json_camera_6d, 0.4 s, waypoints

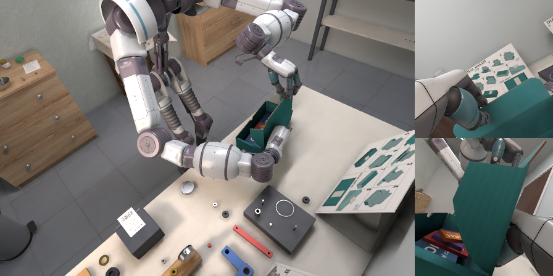R 323 -7 1074, 41 -1 91, 43 -88 -20, 0, tips 17 56 151, 28 62 154, 6 63 153. L 307 -170 954, 35 73 59, -72 -19 66, 2, tips 21 -45 154, 30 -68 156, 6 -67 155. Base. Camera 907, -10 -63 -77
{"right": {"position": [0.323, -0.007, 1.074], "rotation": [-0.803, -0.476, 0.359, 0.430, -0.880, -0.204], "gripper": 0.000, "thumb": [0.017, 0.056, 0.151], "index": [0.028, 0.062, 0.154], "middle": [0.006, 0.063, 0.153]}, "left": {"position": [0.307, -0.170, 0.954], "rotation": [-0.594, 0.658, -0.463, -0.725, -0.189, 0.662], "gripper": 0.002, "thumb": [0.021, -0.045, 0.154], "index": [0.030, -0.068, 0.156], "middle": [0.006, -0.067, 0.155]}, "base": [0.000, 0.000, 0.000]}

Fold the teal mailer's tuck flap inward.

{"right": {"position": [0.323, -0.007, 1.074], "rotation": [-0.803, -0.476, 0.359, 0.430, -0.880, -0.204], "gripper": 0.000, "thumb": [0.024, 0.076, 0.142], "index": [0.029, 0.047, 0.147], "middle": [0.007, 0.055, 0.149]}, "left": {"position": [0.302, -0.170, 0.959], "rotation": [-0.595, 0.659, -0.461, -0.580, 0.046, 0.814], "gripper": 0.000, "thumb": [0.024, -0.074, 0.141], "index": [0.029, -0.048, 0.146], "middle": [0.007, -0.058, 0.150]}, "base": [0.000, 0.000, 0.000]}
